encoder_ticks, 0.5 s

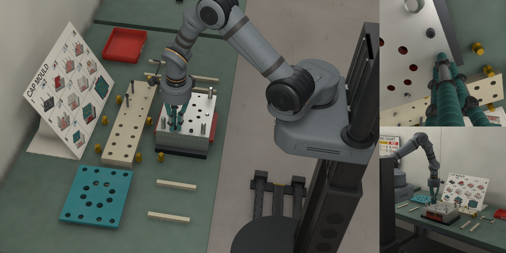R joints -59 82 48 109 -8 26 129, 471 -7 101, 0 -1 -100, -38 92 -1, 12. Torso joints 876. Base. Camera 275 1214 1304, 9 -71 -70, -99 -16 4
1373,2984,2598,3290,1962,2341,3516,12,876,0,0,2048

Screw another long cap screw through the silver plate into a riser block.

1357,2998,2601,3275,1952,2357,3572,18,875,0,0,2048
